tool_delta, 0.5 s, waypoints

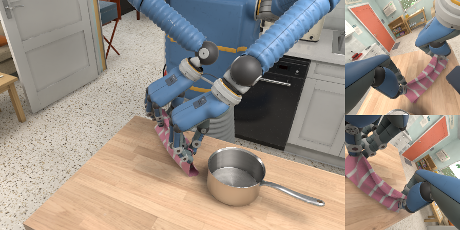R -34 659 928, -12 96 27, -91 0 -41, 0, tips 26 64 199, 36 85 201, 7 81 199, -22 81 194. L 56 621 717, 0 100 -1, 99 0 14, 0, tips 25 -62 198, 36 -84 201, 8 -81 199, -22 -81 194. Camera 737, 0 57 82, 100 -1 0

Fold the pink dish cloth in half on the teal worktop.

R493495477500500500501t504534487i499477491m501492496r500501500 L500511476500501499500t505466486i499522491m500507497r500499500
